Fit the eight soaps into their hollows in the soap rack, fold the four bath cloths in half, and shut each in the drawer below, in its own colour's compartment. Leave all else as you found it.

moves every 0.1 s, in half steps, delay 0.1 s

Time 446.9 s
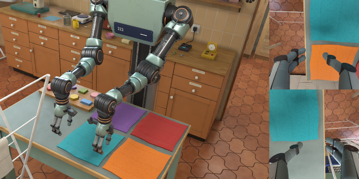C531 R434716512501600499454500411062t500460646i512539647m488539647e459655588 L485718482502600499548500588046t500532645i512469647m488469647e530654549

hold
hold
hold
B497497500
B488491500
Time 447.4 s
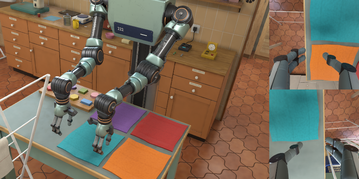C531 R434716512501600499454500411062t500460646i512539647m488539647e459655588 L485718482502600499548500588046t500532645i512469647m488469647e530654549

B480484500
B478482500
B485488500
hold
R501504490
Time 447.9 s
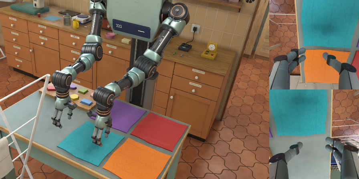C531 R432715525501600498454499411062t500460646i512539647m488539647e457656599 L482717495502600498548500587046t500532645i512469647m488469647e528654560

hold
hold
hold
hold
hold
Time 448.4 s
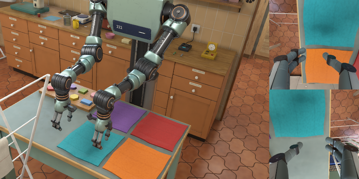C531 R432716521501600500454500411062t500460646i512539647m488539647e457656598 L483719491502600500548499588046t500532645i512469647m488469647e528654559

hold
hold
hold
R502504501 L501504503
R502514505e498516499 L502514507e499516497
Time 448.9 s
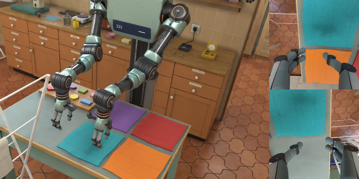C531 R432717522501600499454500411062t500460646i512539647m488539647e457655598 L483719492502600500548499588046t500532645i512469647m488469647e528653559

R502530507e499534497 L502530507e499532497
R501544504e495540496 L501542504e500538494
R500550500e495538496 L500550500e498536493
R500542500e495536496 L501544498e500536494
R501538503e497538497 L502538501e499536496
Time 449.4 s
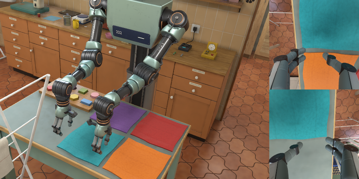C531 R432728522501600499454500411062t500460646i512539647m488539647e457664598 L483730492502600500548499587046t500532645i512469647m488469647e528662559

R501538503e497538497 L501536503e499538496
R501532503e497538497 L501532504e499538497
R501520503e499534497 L501520504e499534497
hold
hold
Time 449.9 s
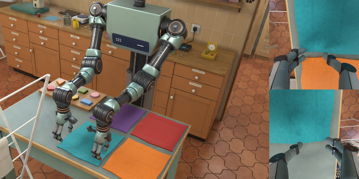C531 R432736522501600499454500411062t500460646i512539647m488539647e457675598 L483738492502600499548499588046t500532645i512469647m488469647e528673559

hold
hold
hold
R501500498t500505500i500495500m500495500 L499502502
R502502494 L496504501
